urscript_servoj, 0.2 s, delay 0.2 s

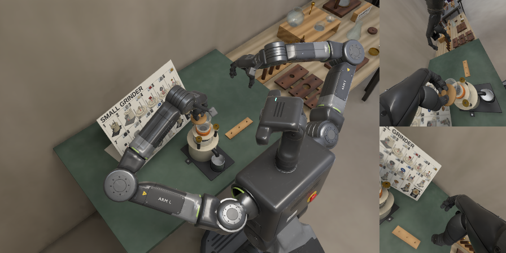R joints 135 62 -96 126 -90 84 -120, 408 -218 1092, 1 0 -100, 100 8 1, 70, tips 15 4 125, 24 89 126, 6 89 126, -10 40 66, -22 39 59. L joints 112 39 -71 114 105 -74 15, 381 36 1104, 0 0 -100, -40 92 0, 8, tips 15 -35 124, 24 -58 125, 6 -58 125, -10 -43 56, -22 -42 51. Torso joints 230. Base. Camera -160 529 2078, 44 -37 -82, -65 -76 -1
servoj([2.3579, 1.0890, -1.6731, 2.2054, -1.5759, 1.4593, -2.0952]) # right
rq_move(69) # right
set_thumb([0.015, 0.004, 0.125]) # right
set_index([0.024, 0.089, 0.126]) # right
set_middle([0.006, 0.089, 0.126]) # right
set_ring([-0.010, 0.040, 0.066]) # right
set_little([-0.022, 0.039, 0.059]) # right
servoj([1.9522, 0.6782, -1.2421, 1.9887, 1.8360, -1.2987, 0.2583]) # left
rq_move(234) # left
set_thumb([0.015, -0.035, 0.124]) # left
set_index([0.024, -0.058, 0.125]) # left
set_middle([0.006, -0.058, 0.125]) # left
set_ring([-0.010, -0.043, 0.056]) # left
set_little([-0.022, -0.042, 0.051]) # left
set_torso([0.230])
set_base([0.000, 0.000, 0.0000])

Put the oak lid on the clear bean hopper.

servoj([2.3630, 1.0880, -1.6692, 2.2043, -1.5707, 1.4629, -2.0953]) # right
set_middle([0.006, 0.090, 0.126]) # right
set_ring([-0.010, 0.040, 0.065]) # right
set_little([-0.021, 0.039, 0.059]) # right
servoj([1.9601, 0.5830, -1.2992, 1.9537, 1.7758, -1.2437, 0.3073]) # left
rq_move(255) # left
set_thumb([0.016, -0.044, 0.121]) # left
set_index([0.023, -0.053, 0.123]) # left
set_middle([0.006, -0.054, 0.123]) # left
set_ring([-0.010, -0.042, 0.056]) # left
set_torso([0.229])
set_base([0.000, 0.000, -0.0002])
